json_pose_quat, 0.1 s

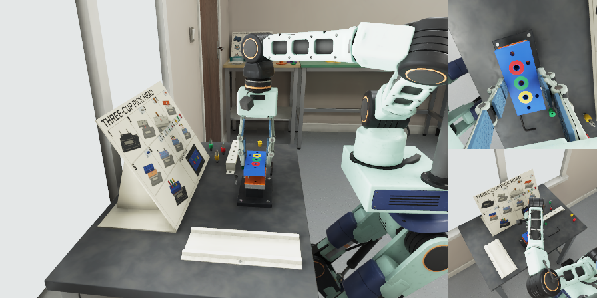R 381 108 955, 2 1 -100, 100 -6 2, 52. Camera 389 923 1314, 9 -92 -38, -100 -8 -2
{"arm": {"position": [0.381, 0.108, 0.955], "rotation": [0.004, 0.730, 0.684, 0.009], "gripper": 0.052}}

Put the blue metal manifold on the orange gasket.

{"arm": {"position": [0.380, 0.108, 0.953], "rotation": [0.005, 0.729, 0.684, 0.010], "gripper": 0.042}}
